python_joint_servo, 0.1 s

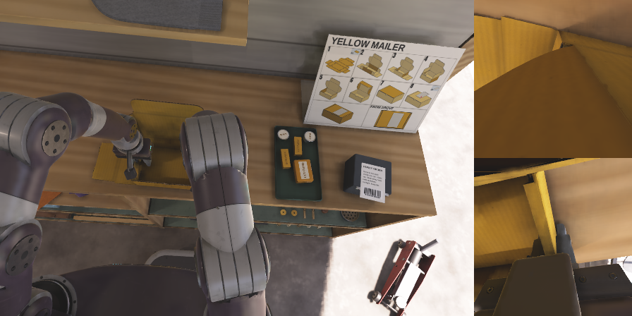R joints -15 44 13 104 -1 18 16, 432 -93 16, 0 0 -100, -1 -100 0, 13. L joints -11 44 15 99 -1 22 12, 456 112 23, 1 0 -100, 1 -100 0, 30. Torso joints 743. Base. Camera 160 -134 844, 37 -6 -93, 5 -100 8
right.servo_j([-0.255, 0.773, 0.228, 1.819, -0.010, 0.320, 0.277])
right.gripper.move(0.013)
left.servo_j([-0.195, 0.759, 0.265, 1.722, -0.011, 0.385, 0.217])
left.gripper.move(0.030)
torso.move(0.743)
base.move(0.000, 0.000, 0.000)

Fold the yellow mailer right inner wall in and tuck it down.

right.servo_j([-0.255, 0.774, 0.228, 1.818, -0.011, 0.321, 0.278])
right.gripper.move(0.004)
left.servo_j([-0.197, 0.723, 0.260, 1.743, -0.010, 0.404, 0.218])
